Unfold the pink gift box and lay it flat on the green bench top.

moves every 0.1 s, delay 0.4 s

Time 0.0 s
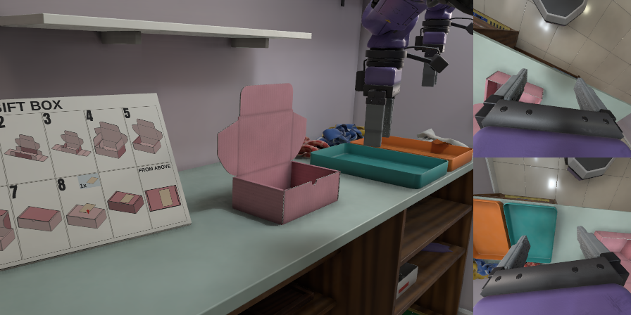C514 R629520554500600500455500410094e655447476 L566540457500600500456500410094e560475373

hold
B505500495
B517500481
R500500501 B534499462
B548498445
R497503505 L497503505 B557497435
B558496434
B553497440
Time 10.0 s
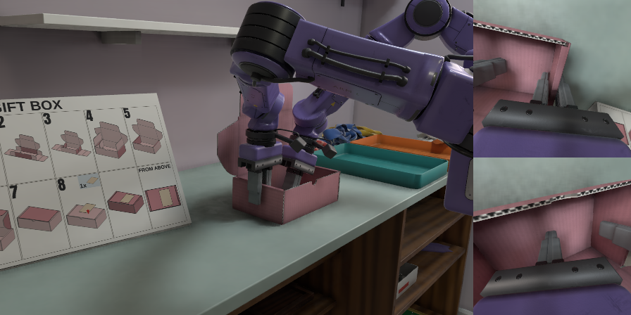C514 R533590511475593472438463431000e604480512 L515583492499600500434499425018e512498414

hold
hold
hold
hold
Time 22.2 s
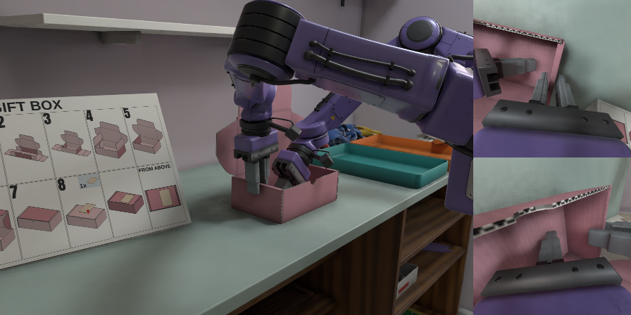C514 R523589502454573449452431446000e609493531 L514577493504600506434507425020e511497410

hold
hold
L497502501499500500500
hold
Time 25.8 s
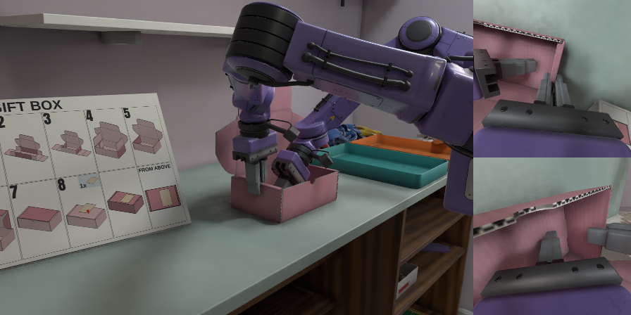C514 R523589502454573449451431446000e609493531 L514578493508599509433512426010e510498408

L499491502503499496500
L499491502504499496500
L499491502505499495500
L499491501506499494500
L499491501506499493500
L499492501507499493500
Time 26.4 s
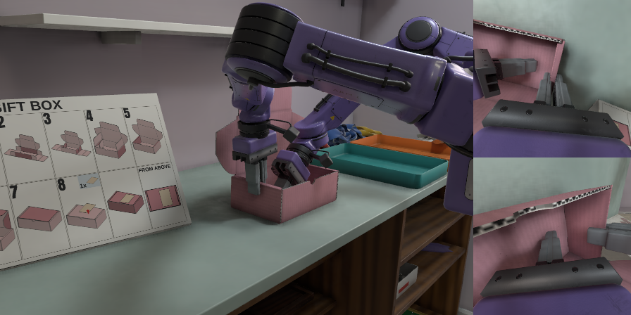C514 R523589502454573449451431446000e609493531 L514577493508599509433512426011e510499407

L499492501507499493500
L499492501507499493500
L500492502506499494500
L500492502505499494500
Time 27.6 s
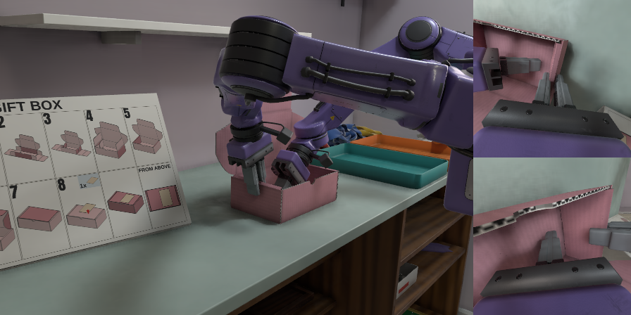C514 R523589502454573449451431446000e609493531 L514577493518596520435527429014e508503401

hold
hold
hold
hold
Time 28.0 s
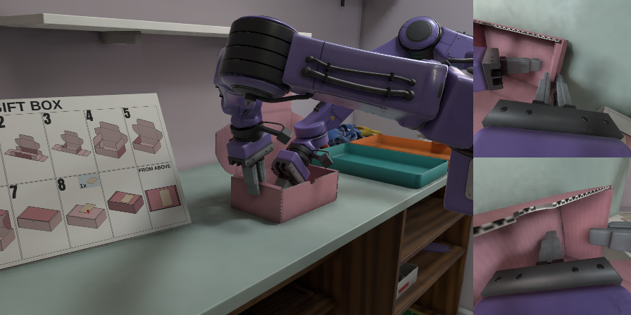C514 R523589502454573449451431446000e609493531 L514577493518596520435527429013e508503401

hold
hold
L500495502
L500497502
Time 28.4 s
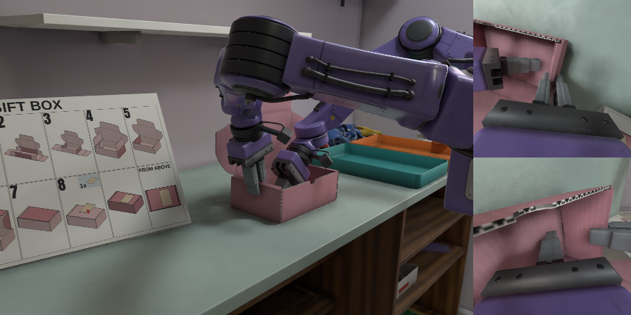C514 R523589502454573449451431446000e609493531 L514577493518596520435527429013e508503401

L500498502501499498500
L500500502500499499515
L500501501500499499508
L500502501500499499517
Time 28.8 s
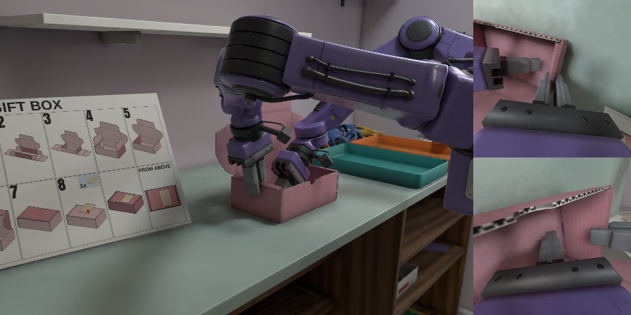C514 R523589502454573449451431446000e609493531 L514577493518596520435527429013e508503401

L498506499
L497504501500500499508
L497501501500500499500
L498499501500500499507
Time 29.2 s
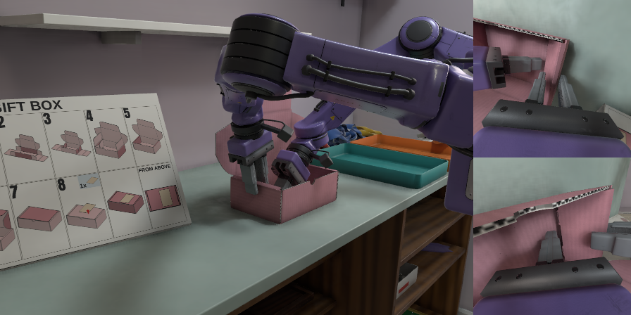C514 R523589502454572449452431446000e609493531 L515576494518596521436527428031e508502401

L498497501
L497495501499500500504
L497495501
L498496501
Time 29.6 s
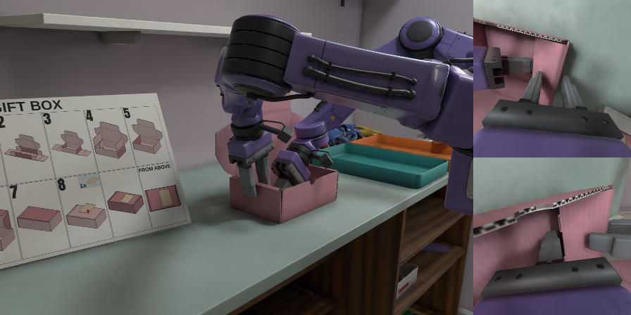C514 R523589502454572449452431446000e609493531 L514576494518596521436527428047e508502401

L498499501500500499500
hold
hold
hold
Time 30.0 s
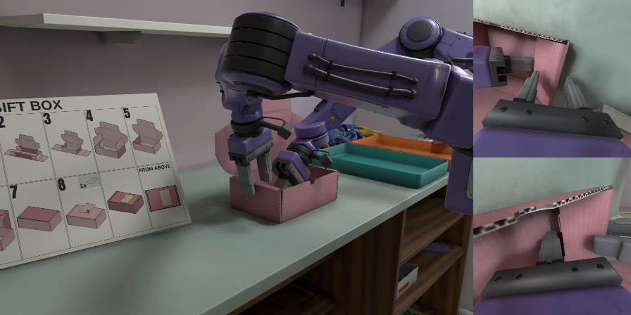C514 R523589502454572449452431446000e609493531 L514574493518596520436527428050e508501401

hold
hold
hold
L497502502
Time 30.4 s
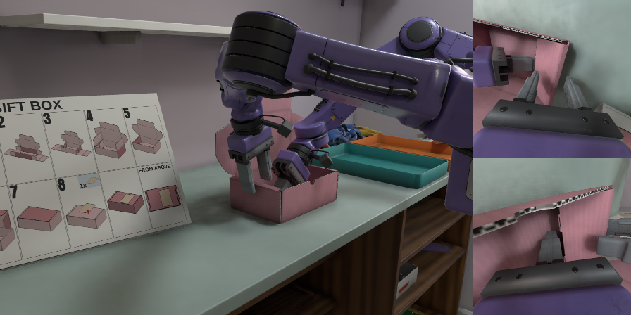C514 R523589502454573449452431446000e609493531 L514574493518596520436527428050e508501401

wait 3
L496493498500499500495
L495484494500497500487
L494475486500495500500
L495472479499494500491
L494474472498494500500
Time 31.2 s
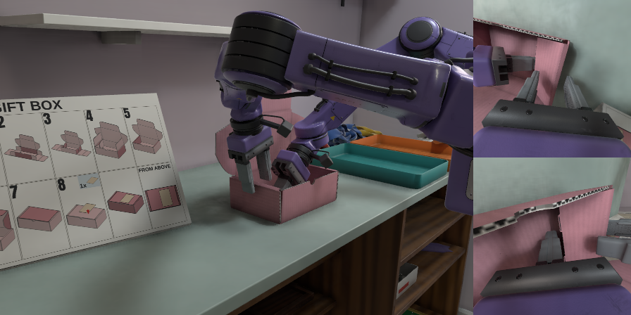C514 R523589502454572449452431446000e609493531 L514573493518596520436527428045e508501400

L495477467498494500492
L495481461497495501500
L495483456497495501491
L496486450497494501500
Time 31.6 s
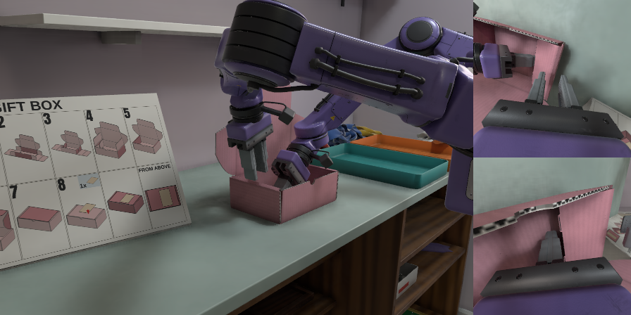C514 R523589502454572449452431446000e609493531 L513564487516596521441527424028e509497392

L496489445497494501496
L497492443497494501500
L497493444497495501495
L498497450497496500500
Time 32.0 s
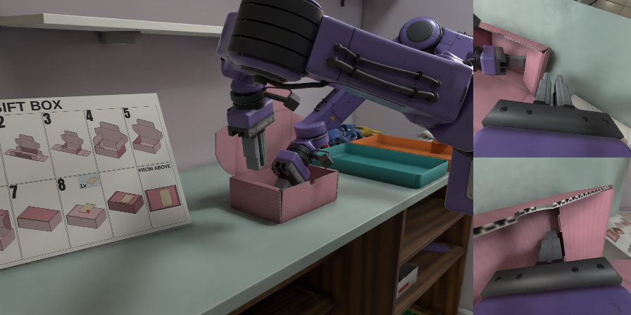C514 R523589502454572449452431446000e609493531 L512556470513597520446524419005e511496378

L498500459497497500500
L499502474
R502518498
hold
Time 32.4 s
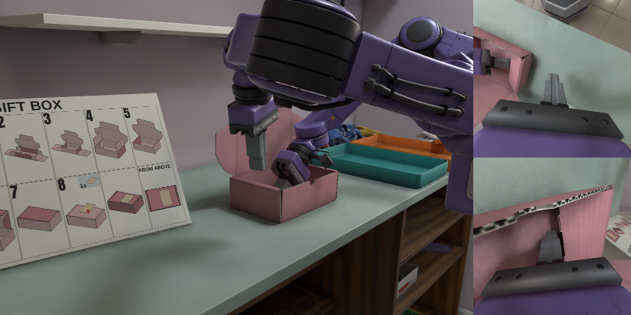C514 R523589502454573449452431446000e609493531 L512554451510598519451522416000e517502359

L497502501
hold
hold
L497503503500500500500
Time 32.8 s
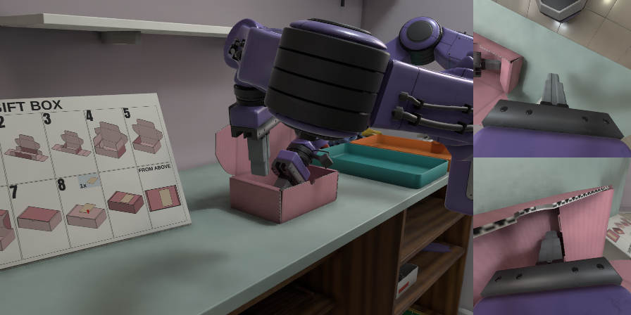C514 R523589502454573449452431446000e609493531 L513554446510598518452521415000e520506354

L495504505501499501500
L492506509502498502500
L488508513503497504500
L485511519504497506500e497492508
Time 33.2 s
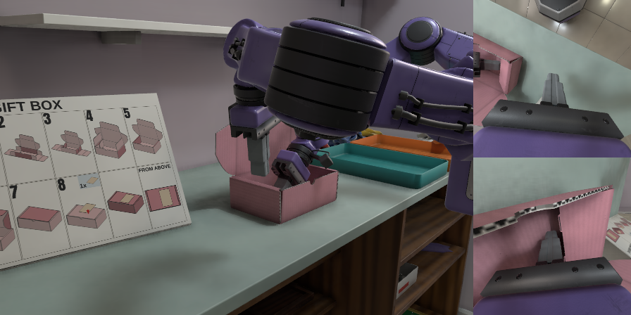C514 R523589502454572449452431446000e609493531 L512554446510598518452521415000e520506354

L482513523505496508500
L479514527507496509500e496487512
L477515531509495510500
L475516534511495510500e496484515
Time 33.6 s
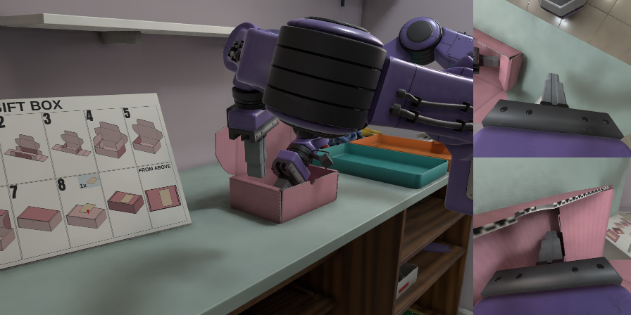C514 R523589502454572449452431446000e609493531 L509556451504598522453521414000e519505355

L475516536513495511500e496483516
L475515538515496511500e497480517
L476514539517497510500e498481518
L479513538518498508500e499480520
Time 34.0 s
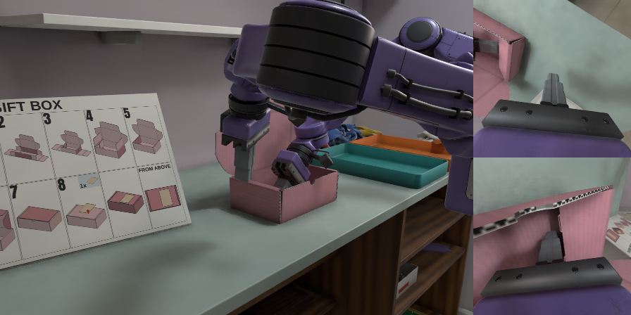C514 R523589502454572449452431446000e609493531 L503560459493595529455523414000e517501360

L481511537519499507500e500479521
L486509534520501505500e501477521
L490507531520504503500e503477522
L495506526520506500500e505476522
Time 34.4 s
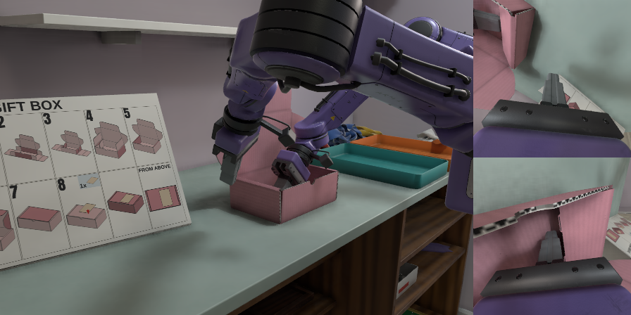C514 R523589502454572449452431446000e609493531 L496565471481587545455533417000e516494366

L499504520518508498500e506476523
L504503513516510495500
L508502505514512492500e509476522
L511501498512514490500
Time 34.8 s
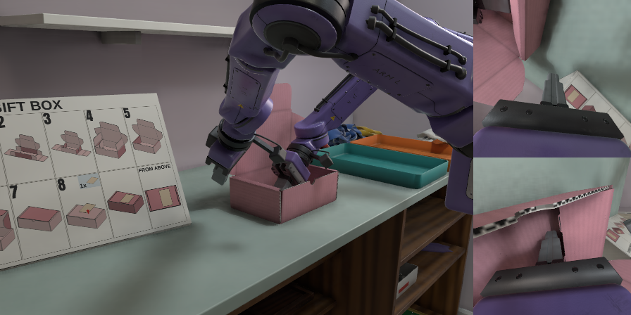C514 R523589502454572449452431446000e609493531 L492567482478574564451548428000e517486374

L513500491509515488500
L516500484505516487500e513478522
L517499477502516486500e514479522
L517498472499516486500e515480521
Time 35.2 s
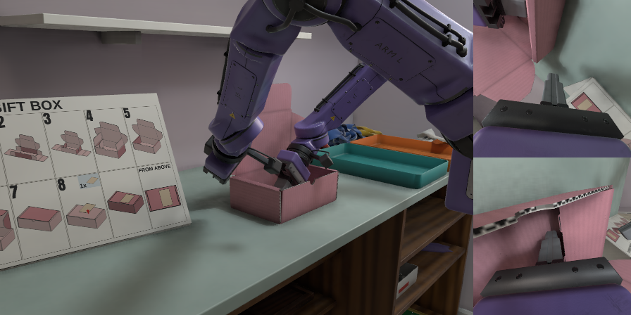C514 R523589502454572449452431446000e609493531 L496567484495561579446565446000e519477382

L516496468496515486500e515482520
L515495465494514486500e514484518
L514493463492513486500e514485517
L512492463492512487500e513487515
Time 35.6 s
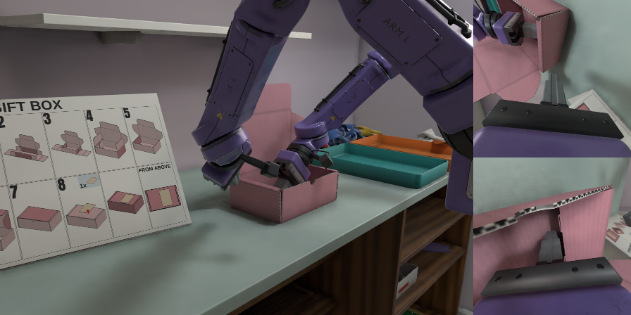C514 R523589502454572449452431446000e609493531 L502566477516558580448574457000e524470389

L511492465491511489500e512489514
L508492468491509490500e510491512
L507493472492508492500
L505494477493506493500e507495508
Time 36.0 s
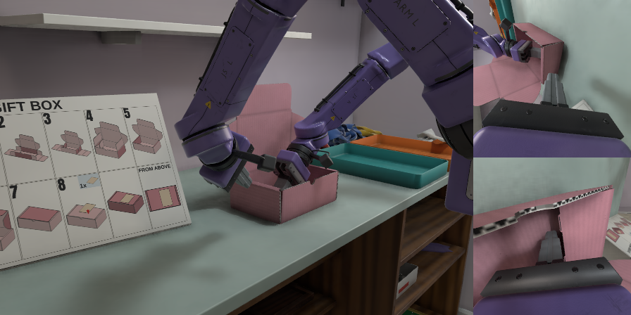C514 R523589502454572449452431446000e609493531 L508563464536559572454578459000e529465395

L503496483494505495500
L501498489496503496500
hold
L498501499
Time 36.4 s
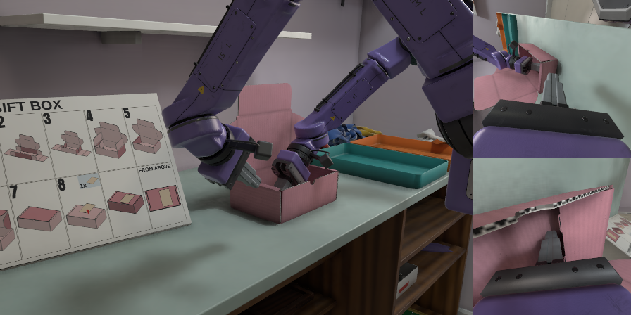C514 R523589502454572449452431446000e609493531 L511560453549561562457579456000e532462397

hold
hold
hold
L496504507500500499500
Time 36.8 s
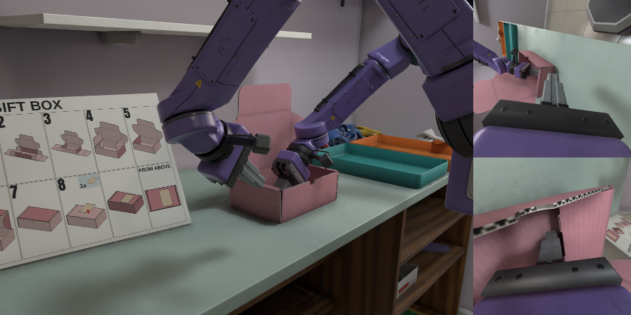C514 R523589502454572449452431446000e609493531 L512559450552562559459579454000e533461398

L495507511
L494512518501500498500
L493515522502500497500
L492516526503500497500e483518512
L492517528503500497500
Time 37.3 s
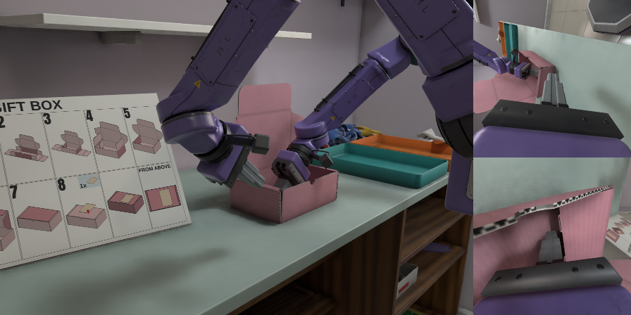C514 R523589502454572449452431446000e609493531 L511560452553561559459579454000e532462399

L494517530503500497500
L496517531503500497500
L497516532504500497500
L498515533504499497500
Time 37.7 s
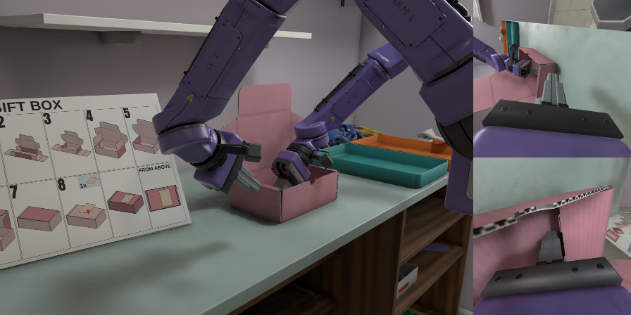C514 R523589502454572449452431446000e609493531 L510564459555558560461581457000e527468402

L499515533503499497500
L500514532503499497500
L502515531502500497500e493518518
L503516531502500498500
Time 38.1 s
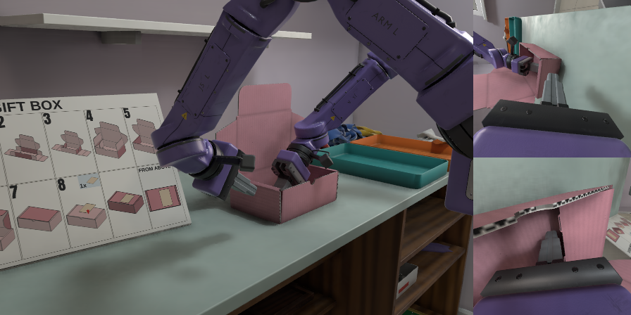C514 R523589502454572449452431446000e609493531 L509569469557554563464584460000e522475406

L505516529502500498500
L505514528
L505513523
L503511519501499499500
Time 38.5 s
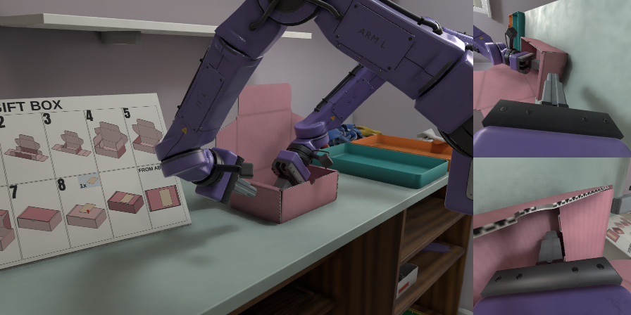C514 R523589502454572449452431446000e609493531 L510573479559550564467587463000e519481412

L502508512
hold
hold
hold
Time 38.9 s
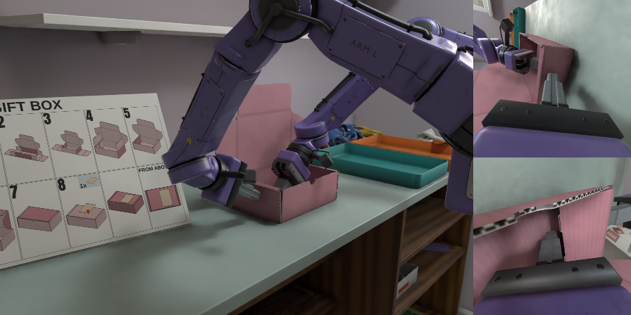C514 R523589502453572449452431446000e609493531 L513578488559548565468588464000e518486417

hold
R502516498
R501513498
R501511498
R501508498
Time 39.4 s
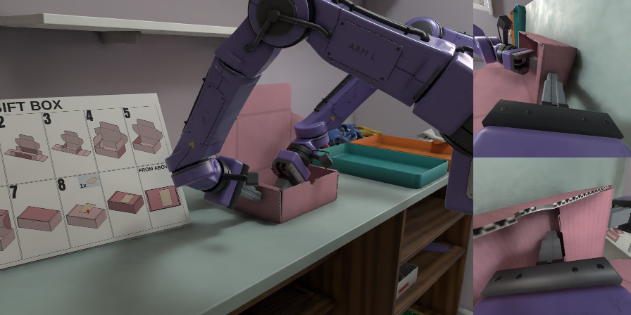C514 R523589502453572449452431446000e609493531 L513578489559547566468588465000e517486417

R501506498
R501504498
hold
hold
hold
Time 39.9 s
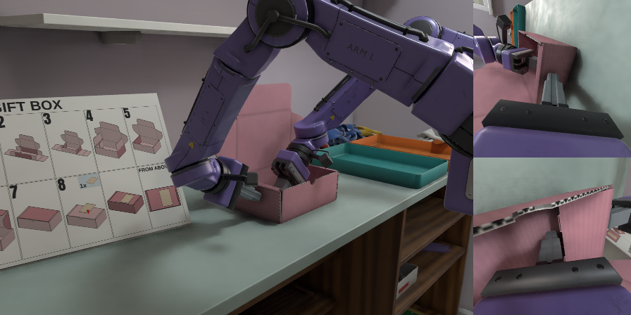C514 R523589502454573449451432446000e609492530 L513578489559547566468588465000e517486417

R501504498499499500500
R501502497498499501500
R501499497496499502500
R501497497495500504500
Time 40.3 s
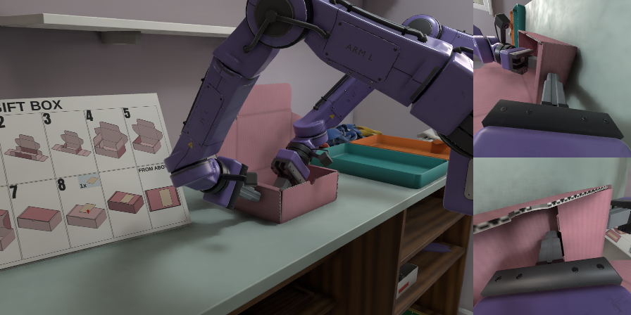C514 R523589502455574450450432446000e609492530 L513578489559547566469588465000e517486417

R501494498493500505500
R500491498493500506500
R500489500493500506500
R500488501494500506500
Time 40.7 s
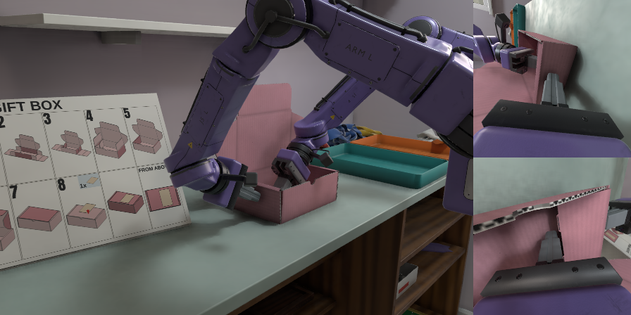C514 R523588501453570446453428448000e611493532 L513578489559547566469588465000e517486417

R500486501495500505500
R501485500
R500485499
R500484498500500500500
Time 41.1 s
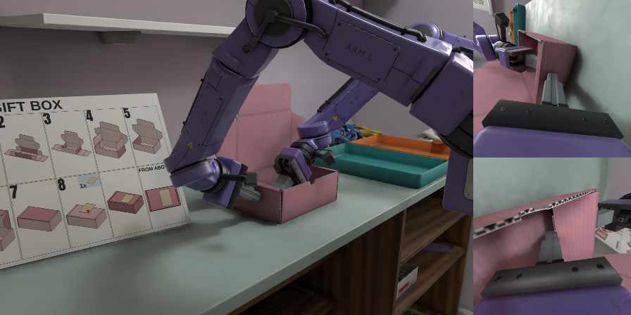C514 R523585501448562441458422454000e615496538 L512578489559547566469588465000e517486417

R499484498501500499500
R499483498
R498484498502500498500
R499485499502500498500
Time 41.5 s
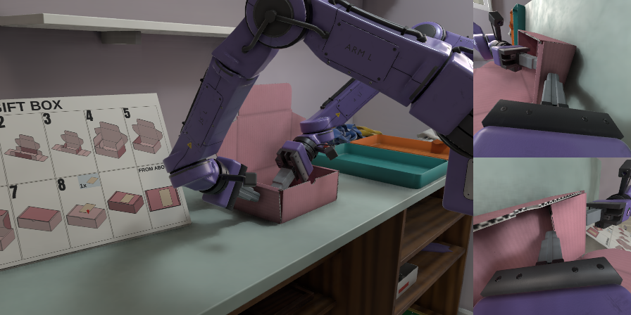C514 R524580501447560440459420456000e617494539 L512578489559547566469588465000e517486417

R498486499503500498500
R498488498502500498500
R497490497502500498500
R498492498
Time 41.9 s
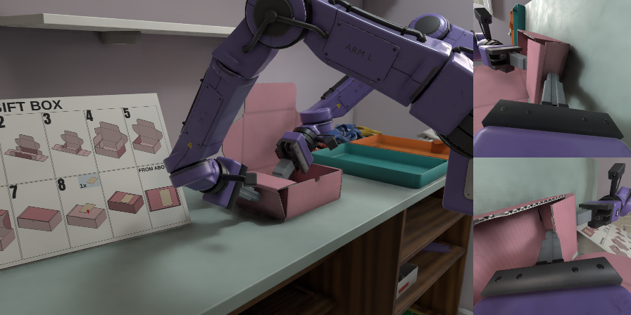C514 R523575501448562441458422454000e617489537 L513578489559547566469588465000e517486417

hold
R499498499
hold
hold
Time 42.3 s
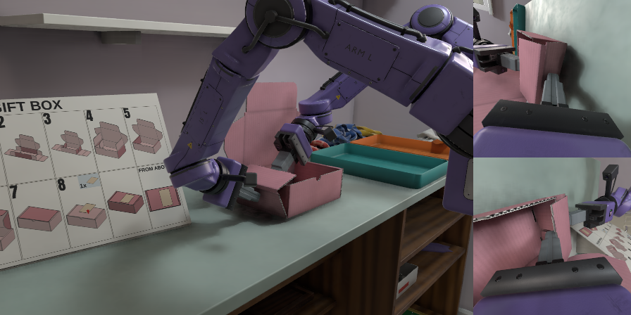C514 R523571500450565443456424452000e617485534 L513578489559547566469588465000e517486417

R500500500
hold
hold
R499499499501500500500 L500500500
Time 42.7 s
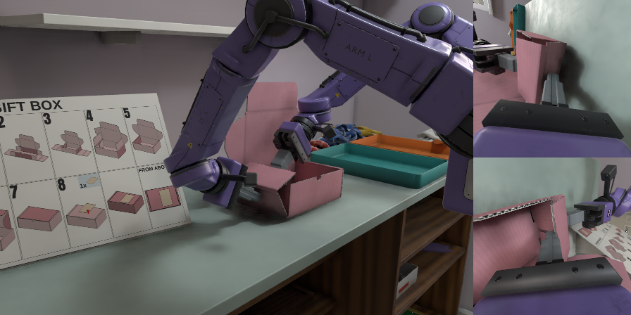C514 R522571500450565443456424452000e617484533 L513579489559547566469588465000e517486417

R498497498501500499500
R496495495 L500501500
R494493493501500498500
R493493491502500498500 L501501501
R492492491503500498500 L500501501
R493491491503500498500 L500501501
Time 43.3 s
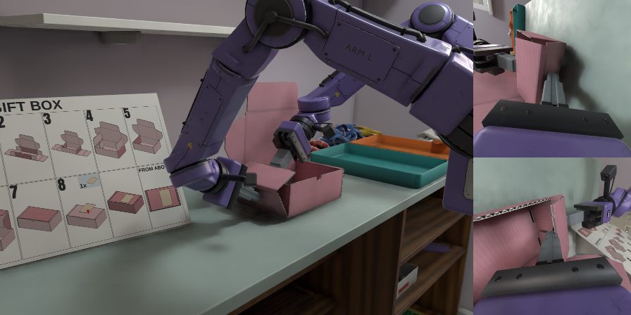C514 R522570499450566444455425452000e616484532 L512579489559547566469588465000e517486417

R493490492502500498500
R493490492502500498500
R492491492502500498500 L500501501
R491493490503500498500
